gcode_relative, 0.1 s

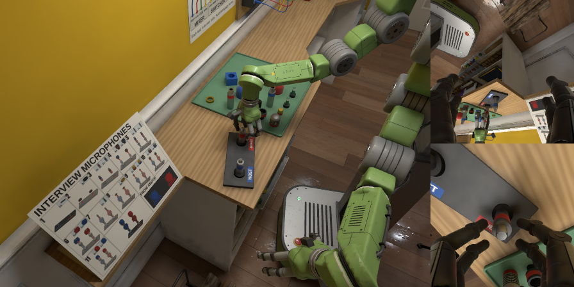R 472 7 72, 0 0 -100, 69 -72 0, 42, tips 18 -29 146, 18 29 146, -18 28 146, -18 -29 146. L 304 503 181, 26 -43 -87, 85 52 0, 126, tips 18 74 147, 18 -74 147, -18 -74 147, -18 74 147. Base. Camera 435 830 946, 12 -64 -76, -98 -20 0

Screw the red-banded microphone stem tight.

T1 G91 G1 X1.4 Y-1.0 Z-0.1 A0.0 B0.1 C5.3 S42.3
